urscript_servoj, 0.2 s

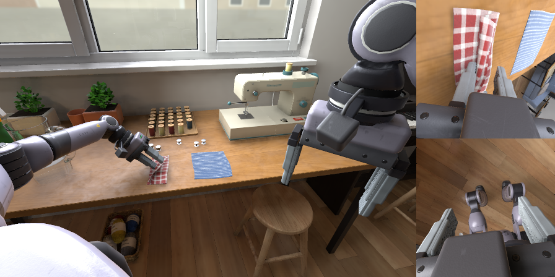R joints 96 -1 -66 79 92 -115 82, 403 27 1015, 0 0 -100, 0 -100 0, 94. L joints 45 72 -52 57 -55 68 -173, 486 525 782, 42 -53 -73, 46 -57 68, 30. Torso joints 282. Camera 132 51 1229, 70 49 -52, 57 -82 0
servoj([1.6761, -0.0146, -1.1464, 1.3809, 1.5992, -2.0048, 1.4246]) # right
rq_move(0) # right
servoj([0.7880, 1.2479, -0.9031, 0.9941, -0.9535, 1.1893, -3.0143]) # left
rq_move(175) # left
set_torso([0.282])

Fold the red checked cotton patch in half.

servoj([0.7893, 1.2497, -0.9029, 0.9967, -0.9541, 1.1900, -3.0121]) # left
